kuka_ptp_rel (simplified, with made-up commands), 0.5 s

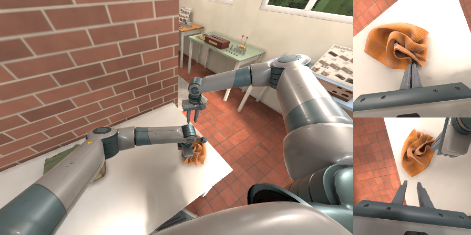R joints 90 44 -113 99 86 -67 -117, 602 -281 961, 0 0 -100, 11 99 0, 34. L joints 63 -7 -102 85 58 -80 0, 454 -183 841, 9 -2 -100, -99 15 -9, 3. Torso joints 857. Base. Head -18 48. Camera 132 -27 1580, 63 -21 -75, -31 -95 0

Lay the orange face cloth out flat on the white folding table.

R: PTP_REL {A1 0.01, A2 1.19, A3 0.31, A4 0.10, A5 0.14, A6 -0.27, A7 9.00}
L: PTP_REL {A1 2.02, A2 1.18, A3 2.13, A4 2.96, A5 3.78, A6 -2.54, A7 3.01}
L: GRIP(0.0)
SET_torso({t1 0.9})
